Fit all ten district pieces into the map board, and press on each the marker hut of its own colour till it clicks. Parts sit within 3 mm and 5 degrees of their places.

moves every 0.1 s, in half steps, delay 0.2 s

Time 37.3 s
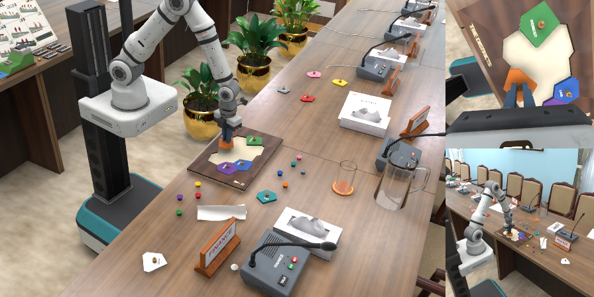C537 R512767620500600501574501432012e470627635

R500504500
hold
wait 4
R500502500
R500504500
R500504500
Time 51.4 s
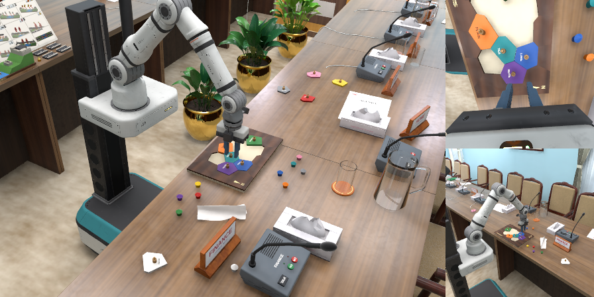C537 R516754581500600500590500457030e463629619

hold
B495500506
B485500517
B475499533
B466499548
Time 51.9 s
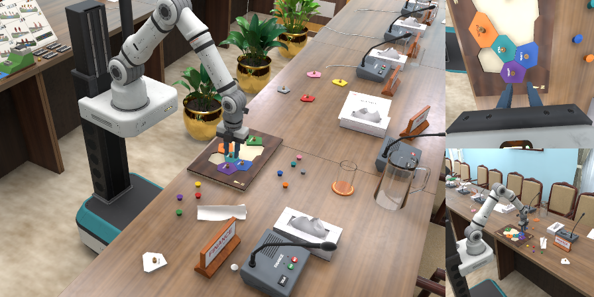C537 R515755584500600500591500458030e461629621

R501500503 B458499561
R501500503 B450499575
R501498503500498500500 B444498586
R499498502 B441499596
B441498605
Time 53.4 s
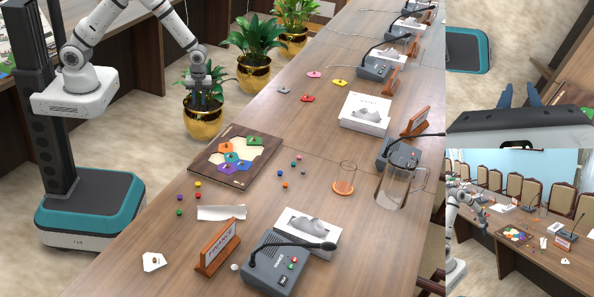C537 R480754677500600500600500509030e415629683

R499500497500502500500 B512497526
R500500500 B517498532
B523499539
B529500548
R500500500 B535501557
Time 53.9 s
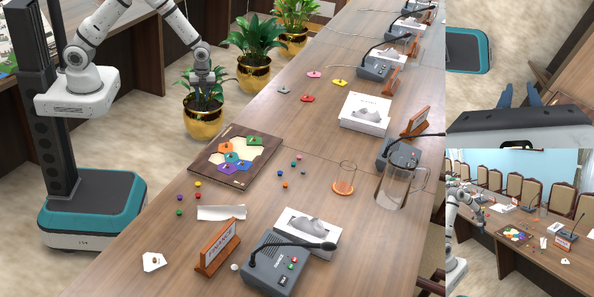C537 R488754685500600500599500515030e423629687

B539502564
R499500502 B543504571
B546505573
B549507576
B551509576
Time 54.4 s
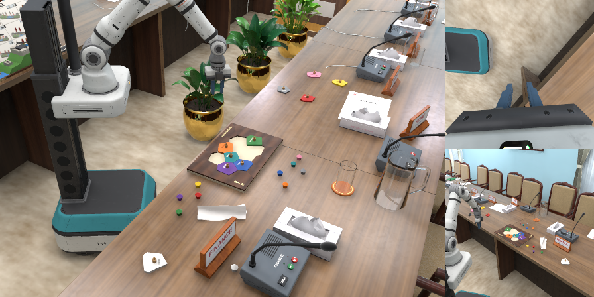C537 R507754709500600500595500531030e443629700

B552511574
B553513570
B553515564
B553517560
B553519555
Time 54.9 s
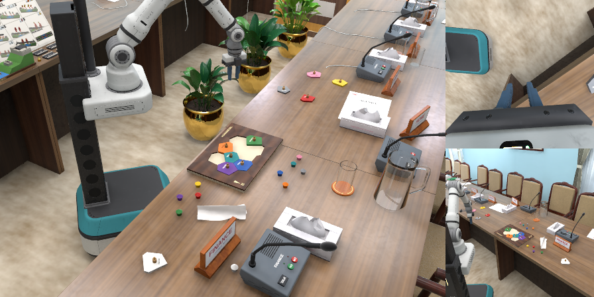C537 R523754745500600500586500551030e464629724

B551521552
B549522550
R498498499 B547524547
B544526541
B538526540
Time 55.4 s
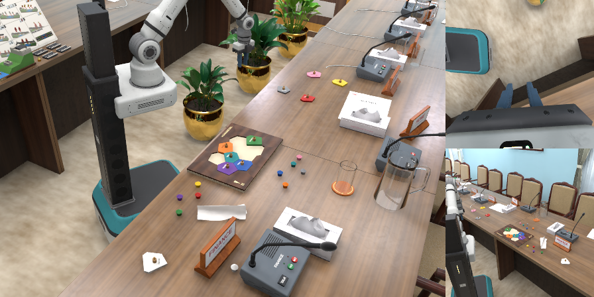C537 R533754781500600500573500568030e481629748

B534528532
B529530523
B522530518
R499498497 B516531511
B511533502
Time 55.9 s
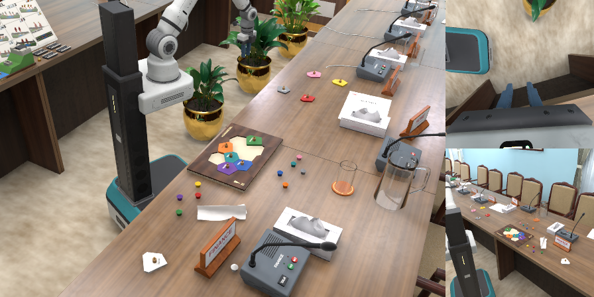C537 R537754809500600500562500578030e489629767

B505534495
R501500498 B502534487
B506534480
B513534472
R504502502 B520533462
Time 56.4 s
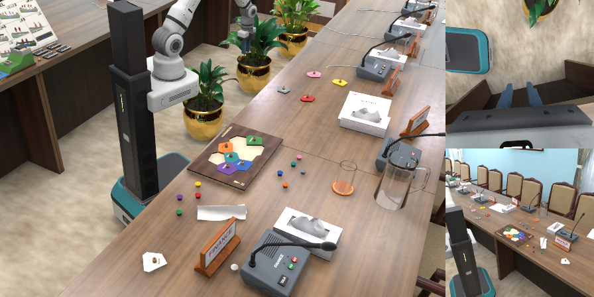C537 R538754816500600500559500581030e492629772

B527532449
R501498498 B534530437
R503502499 B538528428
B541526421
B543524417
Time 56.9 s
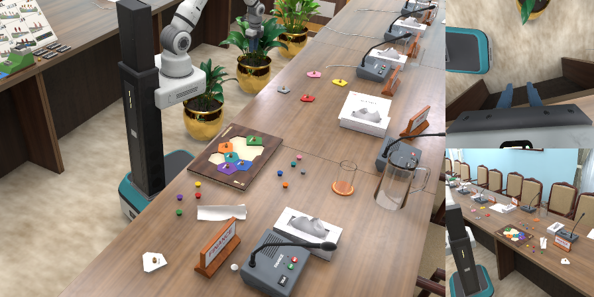C537 R554754822500600500563500578030e507629780

R503500499 B544521416
R503500499 B543519415
B541516417
B536514422
B530512427
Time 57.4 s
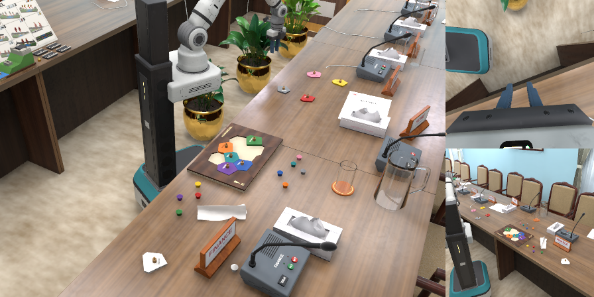C537 R583754821500600500573500569030e531629785

B523510436
B516508446
B508507456
R497500501
hold
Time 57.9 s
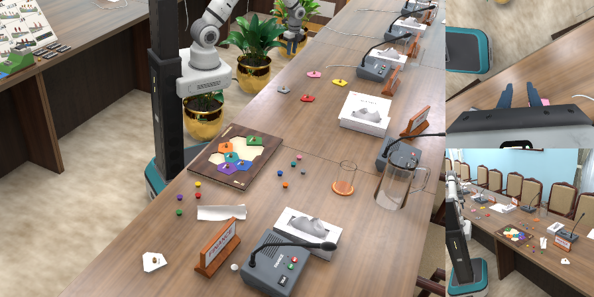C537 R603754814500600500580500560030e545629784

hold
R499500502
hold
hold
hold
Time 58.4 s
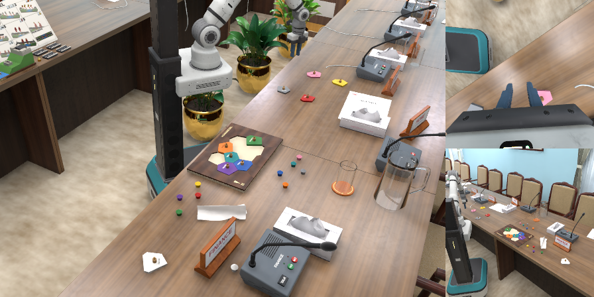C537 R604754810500600500582500557030e546629783

R503500499 B500500500
R513504495500496500500
R526508489500492500500
R541514485500488500500
R556518480500482500500
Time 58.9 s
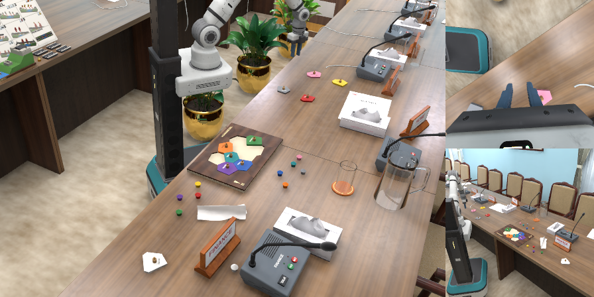C537 R606755809500600500581500558030e548630783

R569522475500476500500
R574522473500474500500
R569520475501476498500
R559518479501480498500
R544516484500486500500
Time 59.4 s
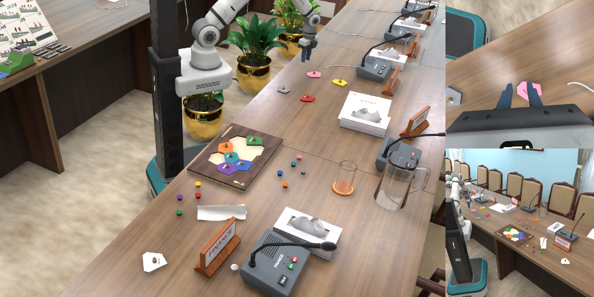C537 R623760803500600500569500572030e558640780

R531514487500490500500
R521508491
R512504496
R504502500498498499500
R501502498
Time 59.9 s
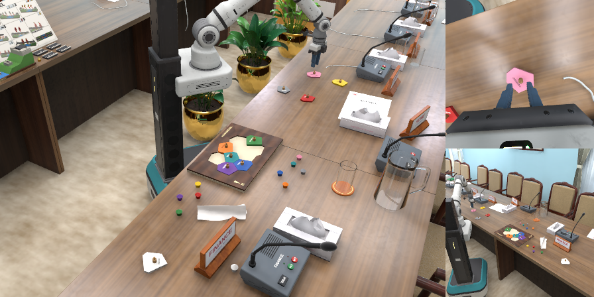C537 R632763800500600501562500579030e563646779

R500502500
hold
hold
hold
hold
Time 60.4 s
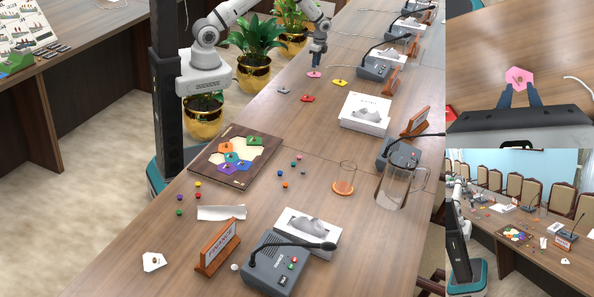C537 R632764800500600500561500579030e564647779

R500500500
R500504500
R500510500
R500514500
R500524500
R500532500
R500536500
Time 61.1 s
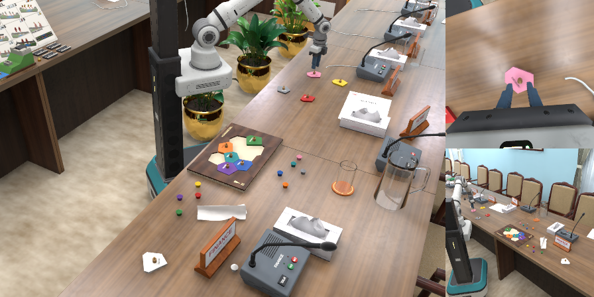C537 R632768800500600500561500579030e565648780

R500532500
R500524500
R500516500
R500508500
hold
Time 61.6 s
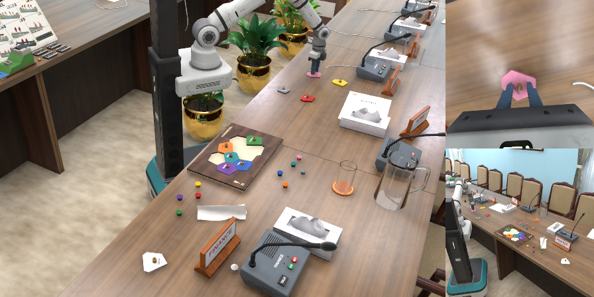C537 R633775800500600500561500579030e568653780

hold
R498498499500500500470
hold
hold
R500500500
hold
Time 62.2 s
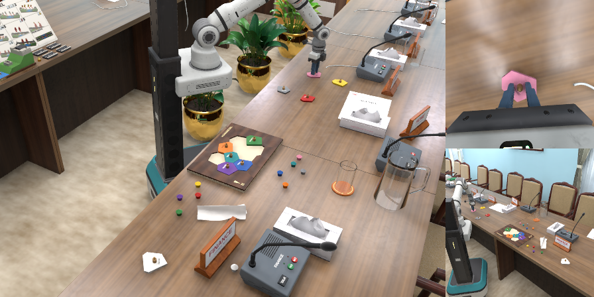C537 R632775800500600500561500579015e568653780

hold
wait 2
R500482500
R499460497503504499500
R491436485503508499500
R480426470500514500500
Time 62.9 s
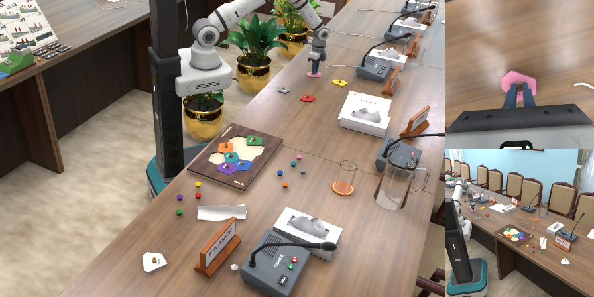C537 R633772800500600500561500579012e566650780

R460436440499520502500
R441454412499524502500
R431476395500526500500
R426490391500526500500
R425500390499528502500
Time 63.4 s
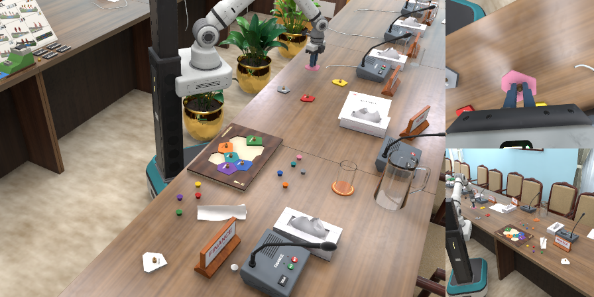C537 R621757783501600501575499566012e556634769

R425500388499528502500
R427500389497530501500
R427498389497530501500
R425498388499530502500
R425500388500532500500
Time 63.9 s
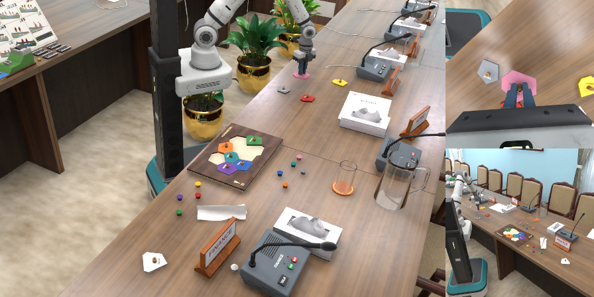C537 R604757756500600501588499547012e546625754

R425500388498532499500
R426500391497532501500
R427500389499534502500
R428500387499534502500
R426498387499532502500
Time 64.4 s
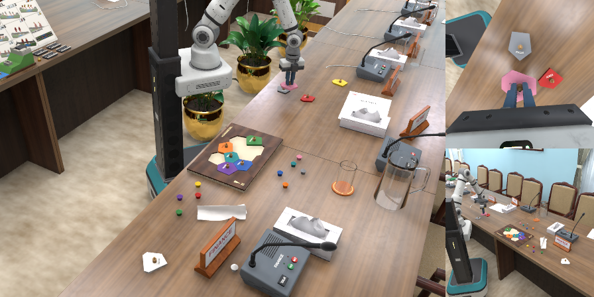C537 R585757727501600501598499520012e536620739

R425498388497532501500
R427500389497534501500
R427502389497534501500
R426500387499534502500
R426500387500532500500
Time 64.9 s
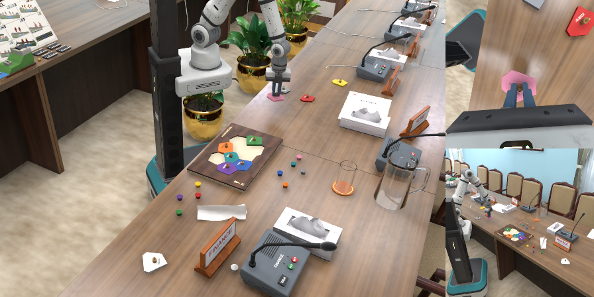C537 R564757695500600500599500486012e526618723

R426500387500532500500
R428500387497532501500
R428500387497532501500
R426502387499532502500
R426502387499532502500
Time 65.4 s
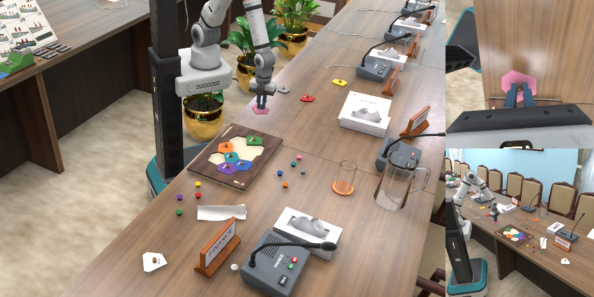C537 R546757669501600500592499461012e516621708

R426500387499532502500
R426500387497530501500
R427500385497528501500
R427500385500528500500
R428500387500528500500
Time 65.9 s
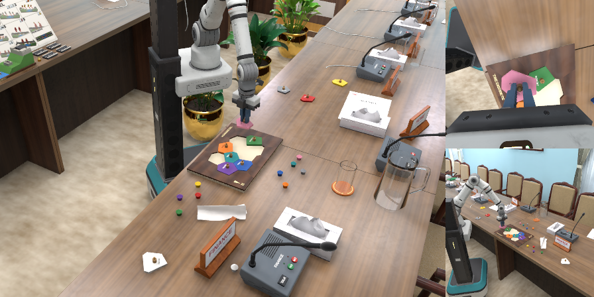C537 R525757637500600500576500435012e506628694

R430502393499524502500
R434502399499522502500
R442504411497520501500
R451506425498516499500
R467514449498510499500
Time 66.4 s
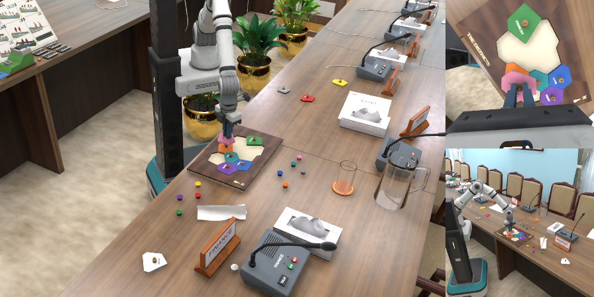C537 R509757612500600501561500421012e497639680

R482522471500506500500
R492522488
R497516497
R500508500
R502504501
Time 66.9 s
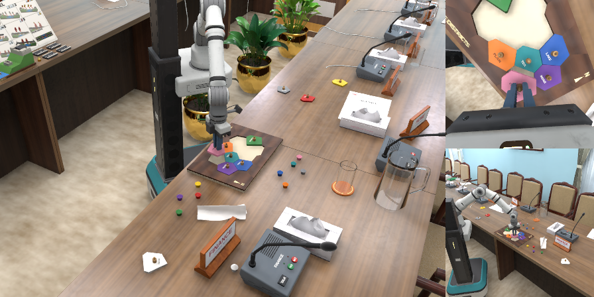C537 R502762602500600500555500417012e494646674

hold
hold
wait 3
R501504498
R503508497
R503516497
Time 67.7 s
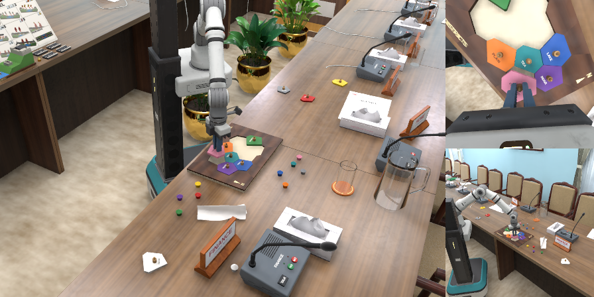C537 R503763602500600500555500417012e494646674

R503522499
R503526499
R503524499
R500518500
R499512502
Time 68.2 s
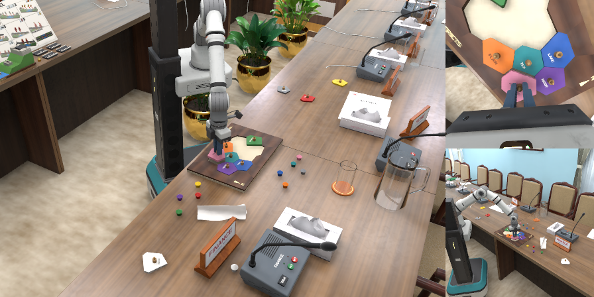C537 R503769602500600500555500417012e495650672

R500510500
R500510500
R500508500
hold
R500502500
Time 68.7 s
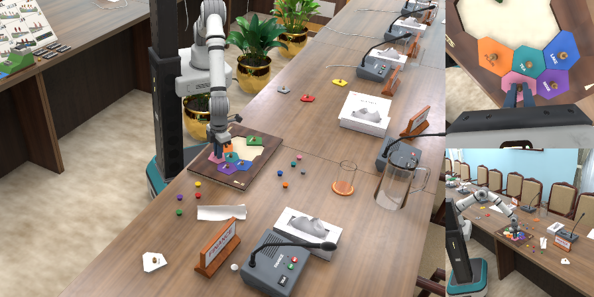C537 R503771602500600500555500417012e495651670

hold
hold
R500502500500500500518
hold
hold
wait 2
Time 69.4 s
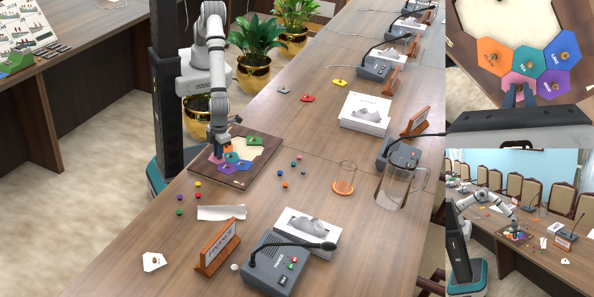C537 R503772602500600500555500417024e495652670

hold
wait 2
R500480500
R501460503
R508444516500490500500
R520440535500480500500
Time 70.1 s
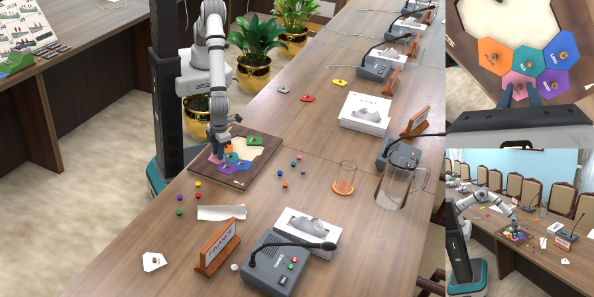C537 R503768602500600500555500417030e495649672

R538452566500468500500
R552470593500460500500
R561488608500454500500
R562496611500450500500
R562500611500448500500
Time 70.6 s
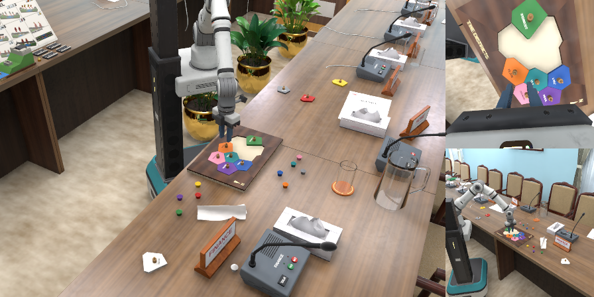C537 R515758623500600500580499440030e500634685

R562498611500446500500
R562498611502446501500
R561500612502444501500
R562500611502442501500
R562500611500442500500
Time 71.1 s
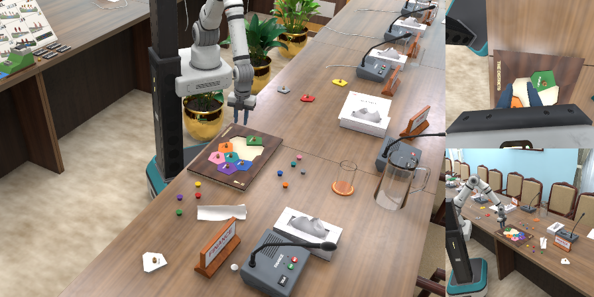C537 R529758650500600500598500481030e509624700

R562500611501442498500
R562500611503442499500
R562498611502442501500
R562498611500440500500
R561500612501440498500
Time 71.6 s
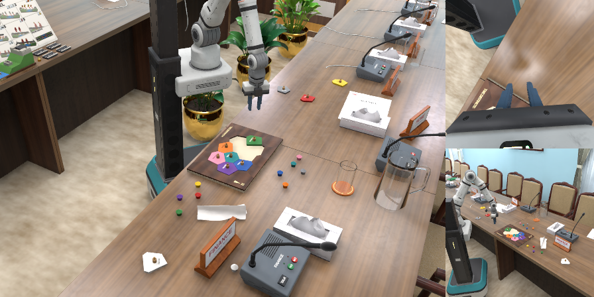C537 R545758679500600500594501534030e518618715

R564500611503442499500
R565500610503442499500
R564500611503442499500
R562500611501444498500
R564500611500446500500
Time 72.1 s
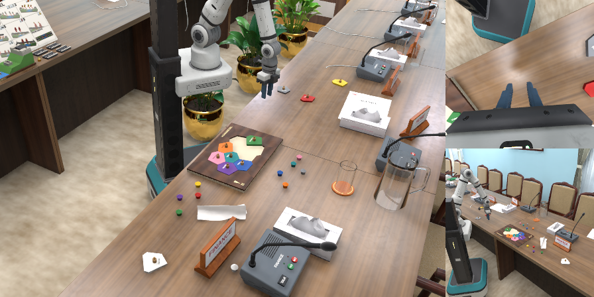C537 R563758712500600500559500581030e526616730

R564500611502448501500
R565500610503450499500
R562502606503452499500
R558506600503456499500
R551514586503464499500
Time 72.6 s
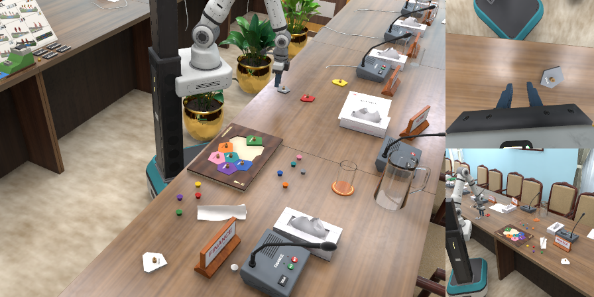C537 R578759740500600500517501599030e535617746

R543524568501472498500
R527532544500480500500
R516534524502486501500
R507526509503492499500
R504518502
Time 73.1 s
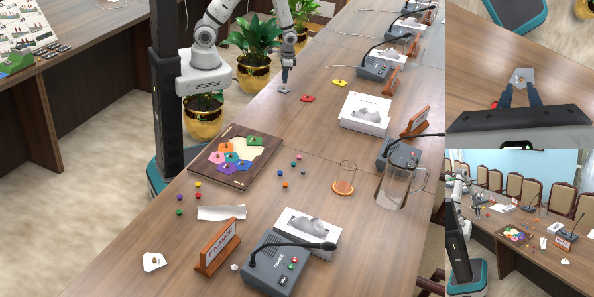C537 R585765753499600500496500600030e544623754

R500510500
hold
hold
R500500500
hold
hold
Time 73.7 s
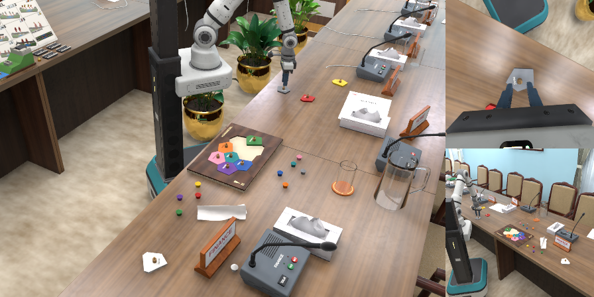C537 R586767753500600501495499600030e546625754

hold
R498506499
R498512499
R500520500
R500524500
R498526499
R500522500
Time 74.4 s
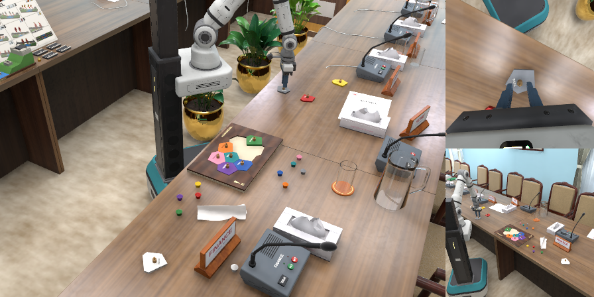C537 R586771753500600501495499600030e550627754

R500516500
R500510500
hold
hold
R500500500500500500470
